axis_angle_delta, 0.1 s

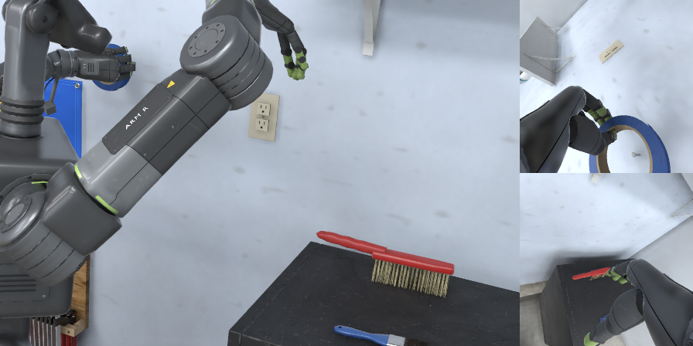R 433 39 411, 0 0 -100, 100 0 0, 96, tips 15 -12 123, 21 106 124, 4 106 125, -13 107 122, -28 104 102. L 296 556 318, 71 71 0, -71 71 0, 10, tips 15 -32 124, 20 -57 126, 4 -57 125, -12 -49 120, -28 -53 109. Camera -60 -1067 602, 40 87 -30, 92 -39 10

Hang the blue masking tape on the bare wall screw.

right position: 0.0 0.0 0.0; rotation: 0.82 0.57 0.06 0.1
left position: 0.3 0.3 0.0; rotation: 0.09 1.00 0.04 0.1; gripper: 0.0; thumb: -0.1 -3.3 -1.5; index: -0.1 2.2 -0.9; middle: 0.0 1.0 -0.5; ring: 0.0 0.3 -0.1; little: 0.0 0.0 0.0
